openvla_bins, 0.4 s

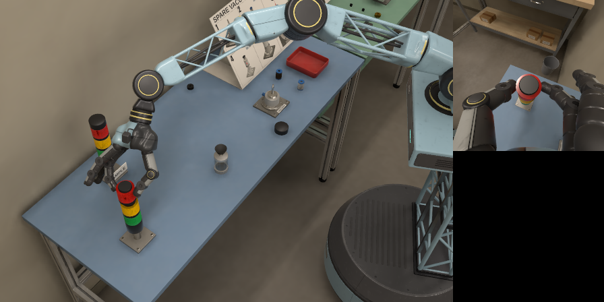R -270 95 1461, -22 97 7, -96 -23 16, 43, tips 0 -34 175, 30 94 176, 0 32 177, -30 94 176. Camera 1441, 0 -64 -77

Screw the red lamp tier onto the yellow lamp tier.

128 129 128 128 128 127 47 128 128 128 128 128 128 128 128 128 128 128 128
